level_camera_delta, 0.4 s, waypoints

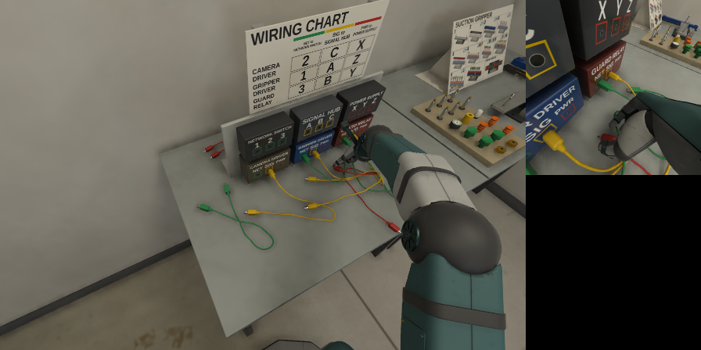R 270 651 551, -48 86 15, 77 34 55, 16, tips 15 25 124, 15 68 126, 6 44 74. Base. Head 63 53. Camera 692, 0 80 61, 100 0 0

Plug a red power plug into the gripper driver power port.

R500502499493506504499t500501500i500500500m500500500 B500500500
